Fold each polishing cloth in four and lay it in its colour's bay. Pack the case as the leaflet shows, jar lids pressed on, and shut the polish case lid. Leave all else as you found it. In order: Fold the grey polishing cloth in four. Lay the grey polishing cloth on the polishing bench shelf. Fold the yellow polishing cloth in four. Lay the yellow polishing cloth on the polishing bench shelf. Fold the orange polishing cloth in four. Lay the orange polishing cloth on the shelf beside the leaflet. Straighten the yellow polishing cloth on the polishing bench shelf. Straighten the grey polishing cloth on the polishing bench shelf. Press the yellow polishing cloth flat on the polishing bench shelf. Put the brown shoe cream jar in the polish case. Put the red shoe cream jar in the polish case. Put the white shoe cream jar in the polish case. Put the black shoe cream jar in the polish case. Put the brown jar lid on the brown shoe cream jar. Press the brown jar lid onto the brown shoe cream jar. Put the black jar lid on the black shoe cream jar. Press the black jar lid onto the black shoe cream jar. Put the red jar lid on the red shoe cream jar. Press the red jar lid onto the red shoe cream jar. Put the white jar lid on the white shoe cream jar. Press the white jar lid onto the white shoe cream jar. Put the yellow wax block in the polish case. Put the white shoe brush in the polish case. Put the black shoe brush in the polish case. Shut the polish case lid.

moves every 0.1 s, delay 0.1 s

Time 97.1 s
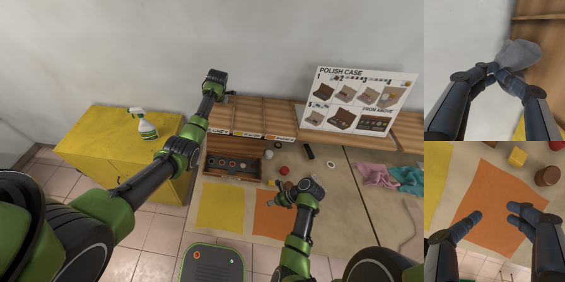C554 R584716319504597526593487536037t500472645i512527646m488527647e557656235 L513642444513548586493587452000t500510646i512498647m488497647e476616324

L496517481493500501500
L496516481493500501500
L496516480493500501500
L496516479492500501500
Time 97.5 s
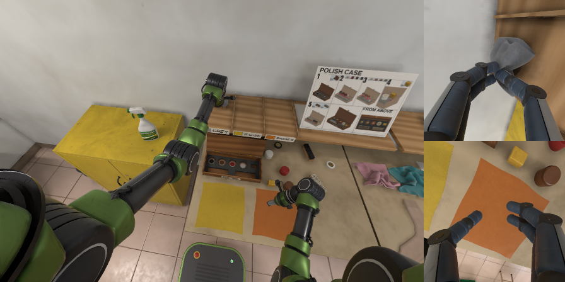C553 R584716319504597526593487536037t500472645i512527646m488527647e557656235 L512648439512554583492584446000t500510646i512498647m488497647e476619322

L496515478492500501500
L496514478493500501500
L496514477493500501500
L495513477493500501500
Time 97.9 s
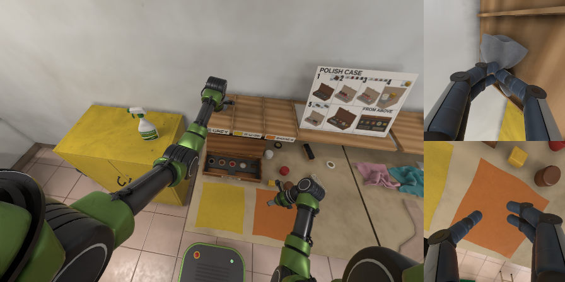C553 R584716319504597526593487536037t500472645i512527646m488527647e557656235 L511653432512562578491578439000t500510646i512498647m488497647e475622320

L496511478494500501500
L496511478494500501500
L496510477494500501500
L496509476495500501500
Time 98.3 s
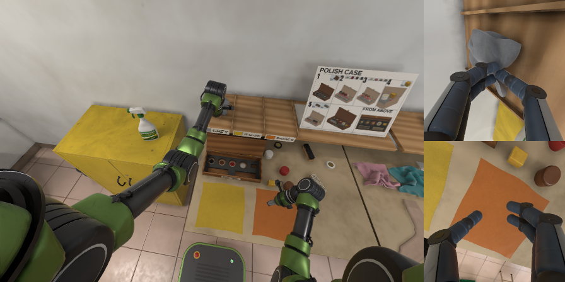C553 R584716319504597526593487536037t500472645i512527646m488527647e557656235 L510658425511568573490574433000t500510646i512498647m488497647e474625317

L496508479496500501500
L497506483497500500500
hold
hold
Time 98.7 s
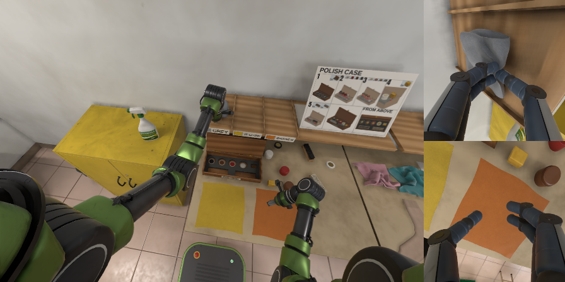C553 R584716319504597526593487536037t500472645i512527646m488527647e557656235 L509661418510571570490570430000t500510646i512499647m488497647e473629314

L499500497
hold
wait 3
L499498498
L498496496t500497498i500499499m500499499
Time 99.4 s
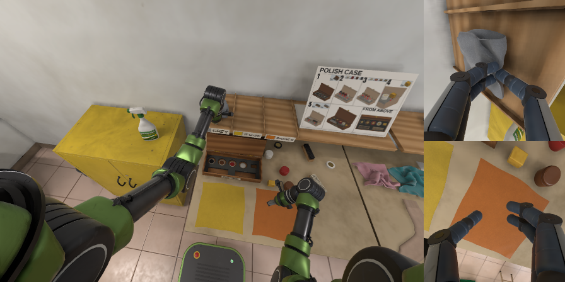C553 R584716320504597526593487536037t500472645i512527646m488527647e557656235 L509661417511572569490570429000t500510646i512499647m488497647e473630313

L498494494t500508499i500487500m500488500
L498493492501500500500t500515500i500478500m500480500
L498492491t500516501i500478501m500480501
L498491491502500500500t500510501i500486500
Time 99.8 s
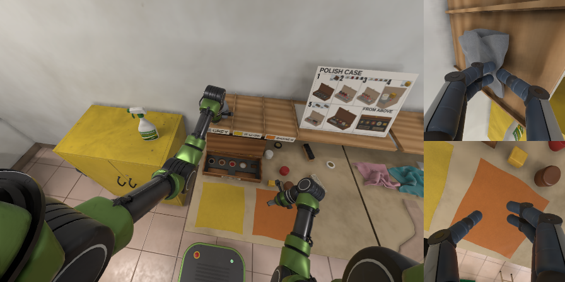C553 R584716319504597526593487536037t500472645i512527646m488527647e557656235 L508660416511572569490570429002t500512645i512493646m488492646e473631312

L498490491m500494500
L498491491502500500500i500498500
L498492492
L498494493502500499500
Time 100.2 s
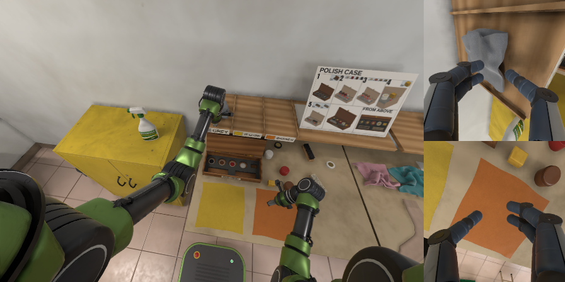C553 R584716320504597526593487536037t500472645i512527646m488527647e557656235 L508658414511570570490571430032t500525646i512476646m488476647e472632310

L496494487503499499500
L493495479505499498500
L489495468507498497500
L486494460509497495500
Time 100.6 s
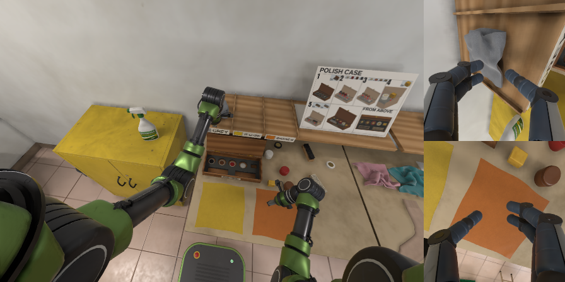C553 R584716320504597525593487536037t500472645i512527646m488527647e557656235 L507656410511568572491573433033t500525646i512475647m488476647e471636306

L485497455509497494500
L484500453508497494500
L485505453506496494500
L485508454504496494500
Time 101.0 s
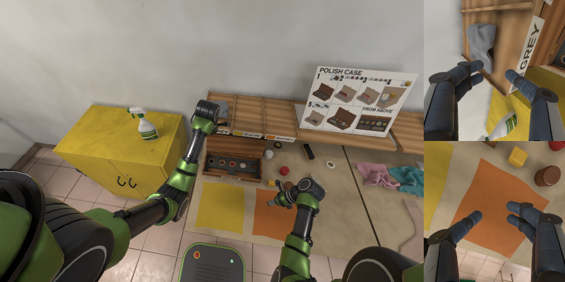C553 R584716320503597526593487536037t500472645i512527646m488527647e557656235 L503655397512560579497580440033t500525646i512475647m488476647e466645292

L488509461503496495500
L491508470502497496500
L495505481
hold
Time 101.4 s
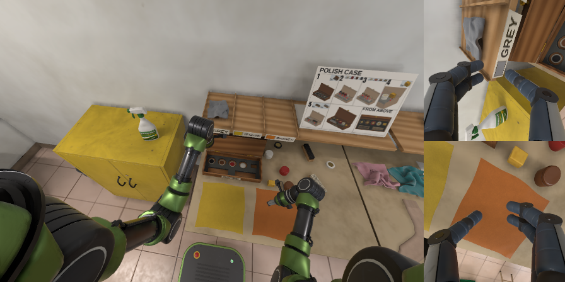C553 R584716320504597526593487536037t500472645i512527646m488527647e557656236 L499657384512556582504582443033t500525646i512475647m488476647e460652279

hold
hold
hold
R495500502500499500500t500501500i500499500m500498500 L498507493498498498500i500501500
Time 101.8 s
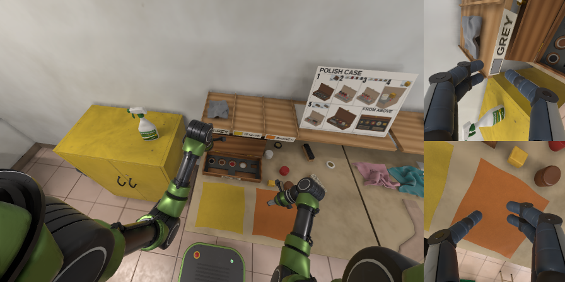C553 R584716320504597526593487536037t500472645i512527646m488527647e557656236 L499658382512556582506582443033t500525646i512475647m488476647e459652276

R489501504499498500500t500510497i500493498m500492498 L497515486495497496500
R482501508499497499500t500502500i500499500m500498500 L495525478492495495500
R477502511498496499500t500511497i500491498m500491498 L494531472490493493500
R474502513498496499500t500497502i500501501m500502501 L493535469489492493500
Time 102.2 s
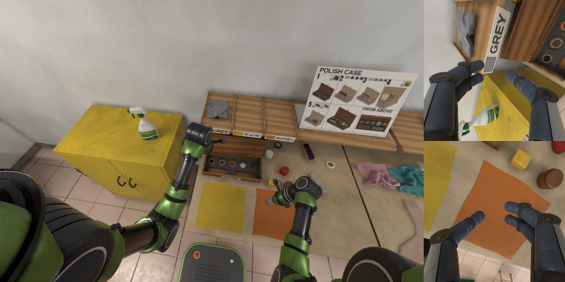C553 R581716321503597525592487537028t500478644i512523645m488522646e557656236 L498662379512559580510579440032t500525646i512476647m488476647e458653274

R473503513498496499500t500504500i500497500m500496500 L492536467488492492500
R472503513498495500500t500495502i500503501m500504501 L492536467488492492500
R471504512498495500500i500502501 L492536468488491492500
R471504513499495500500t500496501 L493537471487491493500
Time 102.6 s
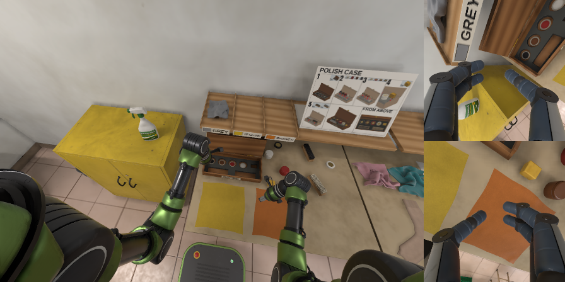C553 R574717325504597523590487541025t500479644i512521646m488521646e559656239 L496672370510567574520571433032t500525646i512476647m488476647e454655266

R472504514499495499500 L494538474486491494500
R472503514498495499500 L496538479485490495500
R472503514498495499500 L497538483485490495500
R472503514498496500500 L498538486484490496500
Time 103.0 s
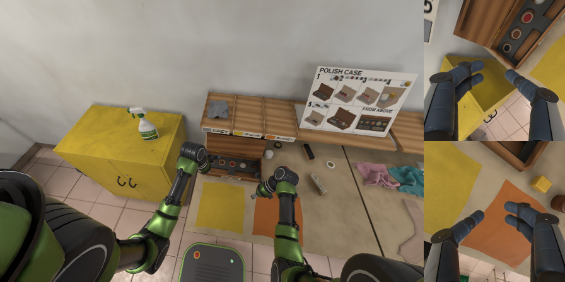C553 R565719330503598521588487547031t500476645i512523646m488524646e559656243 L494685361509576565533559426032t500525646i512476647m488476647e452656261

R473505513498496500500 L499538488484490496500
R475507513497496500500 L499537489483490497500
R477509512497496500500 L498537489483490497500
R479511513496496500500 L497538489483490497500
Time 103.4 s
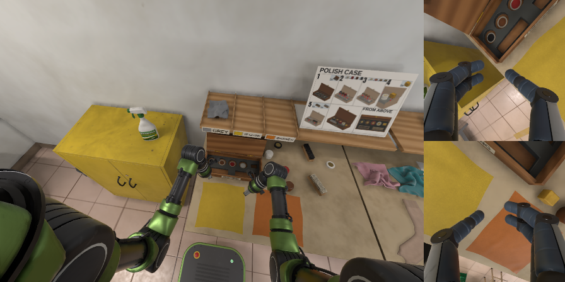C553 R555720335503598518585488552031t500475645i512523646m488524646e559655248 L494699356505587549545542421032t500525646i512476647m488476647e452655262

R480514513496496501500 L497539489483490497500
R482516513495496501500 L498541490484491498500
R484519512494496501500 L499543491484492498500
R487521511494497501500 L500544494484494499500
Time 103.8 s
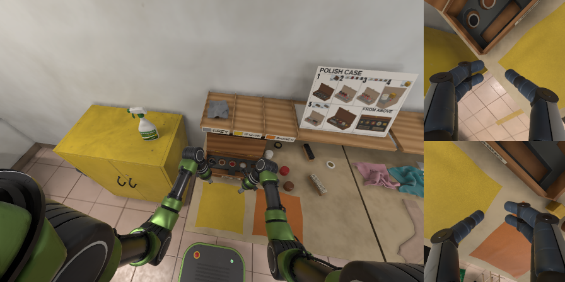C553 R548725339502599513582491556031t500475645i512523646m488524646e559654256 L493712352504595532555525420032t500525646i512476647m488476647e453655266

R489522510494498501500 L501546496483496500500
R492524508494498501500 L501547499483498501500
R494525506494499501500 L501547499484499502500
R496522504494499501500 L500540499486499502500
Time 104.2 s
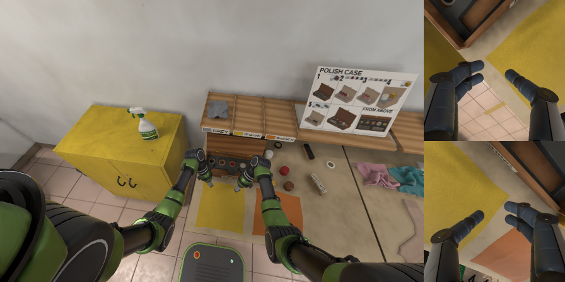C553 R545732342501600506581496559031t500475645i512523646m488524646e558651266 L493727351503599514559510420032t500525646i512476647m488476647e456653276

R498517501 L500530498489500502500
R499510499 L499518498
R500504497499500500500
hold
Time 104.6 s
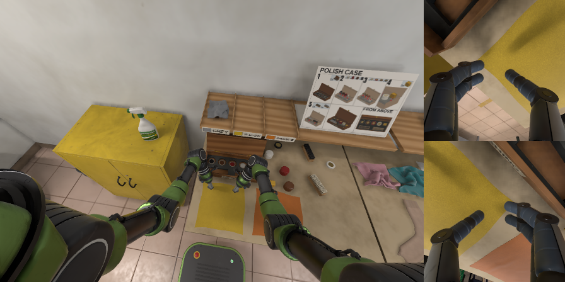C554 R544739343500600501580499560031t500475645i512523646m488524646e558649273 L493739350500600501560500420032t500525646i512476647m488476647e459649287

R500499499 L500500498
hold
hold
hold
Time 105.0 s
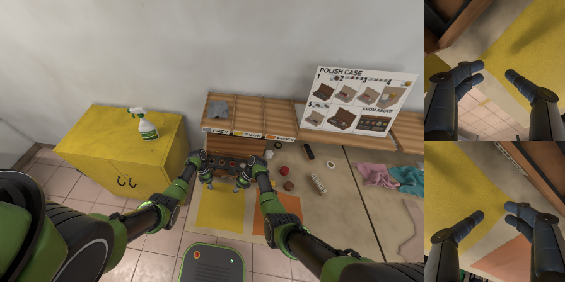C553 R544739343500600500580500560031t500475645i512523646m488524646e558649274 L493740350500600500560500420032t500525646i512476647m488476647e460648288

hold
hold
L501499499
hold
hold
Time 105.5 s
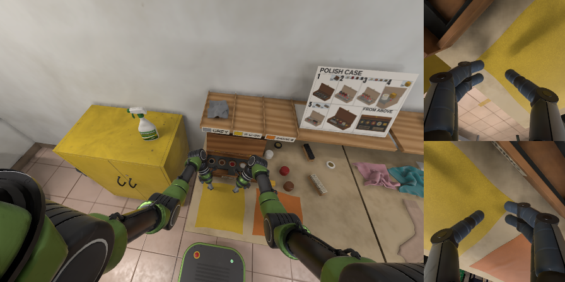C554 R544739343500600500580500560031t500475645i512523646m488524646e558649274 L493740350500600500560500420032t500525646i512476647m488476647e460648288

hold
R499505499 L499504499
R499510499 L499509499
R499514498 L499514498
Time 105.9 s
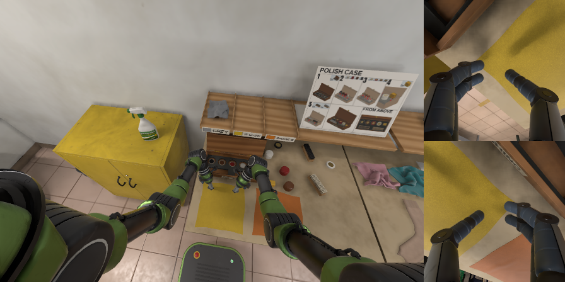C553 R544739343500600500580500560031t500475645i512523646m488524646e558648274 L493740350500600500559500420032t500525646i512476647m488476647e460648289

R500515498 L499515498
R499516498 L500515498
R499515498 L500514499
R499510498 L500510498
